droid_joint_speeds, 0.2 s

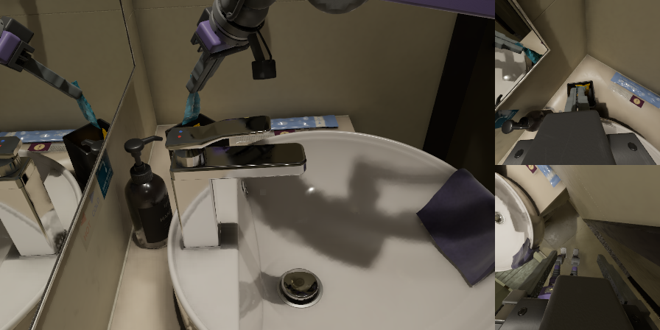R joints -11 15 72 -2 82 11, 485 -85 1111, 0 0 -100, 0 -100 0, 80. L joints 13 47 80 9 46 -20, 771 331 994, 60 5 -80, -4 -100 -9, 2. Torso joints 280. Camera 274 719 1319, 56 -55 -62, -73 -69 -4

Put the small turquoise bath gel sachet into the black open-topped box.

[0.00, 0.00, 0.00, 0.00, 0.00, 0.00, 0.00, 0.00, 0.00, 0.00, 0.00, 0.00, 0.00, 0.94, 0.000]
